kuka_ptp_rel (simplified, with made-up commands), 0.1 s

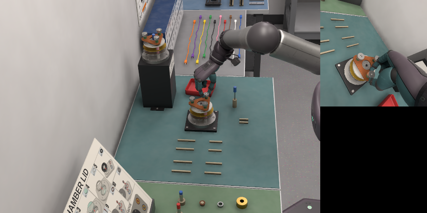R joints -23 60 -64 102 100 73 -114, 558 -86 124, 0 0 -100, 83 56 0, 7, tips 10 31 124, 19 60 126, 7 45 69, -10 42 62, -21 41 55. Torso joints 753. Base. Camera 308 1378 1180, 23 -77 -60, -97 -23 -8

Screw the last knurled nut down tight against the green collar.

GRIP(0.0)
SET_index({index_x -0.5, index_y 0.3, index_z 0.9})
